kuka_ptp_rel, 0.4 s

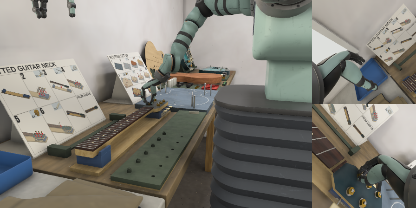R joints 85 60 -128 100 24 -34 125, 486 -285 58, 0 1 -100, 100 6 0, 4, tips 11 30 104, 20 45 105, 5 47 105. L joints 78 75 -54 110 101 -94 82, 502 254 389, 0 0 -100, -100 0 0, 70, tips 12 2 105, 18 -80 105, 3 -81 105. Torso joints 385. Base. Camera 77 774 329, 32 -92 -24, -94 -33 0

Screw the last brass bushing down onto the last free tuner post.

R: PTP_REL {A1 -1.75, A2 -4.92, A3 6.81, A4 0.49, A5 28.28, A6 -28.07, A7 19.75}
R: GRIP(0.0)
R: SET_thumb({thumb_x 0.2, thumb_y -1.1, thumb_z 0.0})
R: SET_index({index_x -0.5, index_y 1.2, index_z 0.0})
R: SET_middle({middle_x 0.1, middle_y 1.5, middle_z 0.6})
L: PTP_REL {A1 0.37, A2 0.09, A3 0.07, A4 -0.08, A5 0.43, A6 -0.29, A7 0.01}
SET_torso({t1 -2.5})
